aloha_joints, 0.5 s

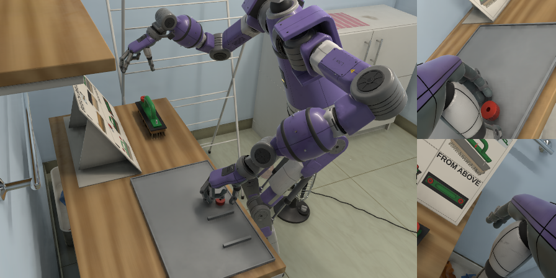R joints 54 35 -11 110 40 -83 8, 556 -234 137, 10 2 -99, 96 27 10, 96, tips 15 -12 123, 23 106 124, 6 106 125, -10 40 66. L joints 87 107 -104 123 50 -14 26, 315 402 26, 0 0 -100, -97 25 0, 45, tips 15 -17 124, 24 -77 125, 7 -77 126, -10 -40 66. Torso joints 425. Base. Camera 484 1176 791, -13 -81 -58, -99 13 4
[1.515, 1.863, -1.820, 2.153, 0.878, -0.244, 0.460, 0.47, 0.015, -0.017, 0.124, 0.024, -0.077, 0.125, 0.007, -0.077, 0.126, -0.010, -0.040, 0.066, 0.936, 0.619, -0.200, 1.926, 0.696, -1.444, 0.142, 1.00, 0.015, -0.012, 0.123, 0.023, 0.106, 0.124, 0.006, 0.106, 0.125, -0.010, 0.040, 0.066, 0.425, 0.000, 0.000, 0.000]

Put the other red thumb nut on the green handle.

[1.527, 1.856, -1.838, 2.148, 0.856, -0.243, 0.477, 0.29, 0.015, -0.028, 0.124, 0.024, -0.067, 0.125, 0.007, -0.066, 0.126, -0.010, -0.041, 0.065, 0.936, 0.619, -0.200, 1.926, 0.696, -1.443, 0.142, 1.00, 0.015, -0.012, 0.123, 0.023, 0.106, 0.124, 0.006, 0.106, 0.125, -0.010, 0.040, 0.067, 0.425, 0.000, 0.000, 0.000]
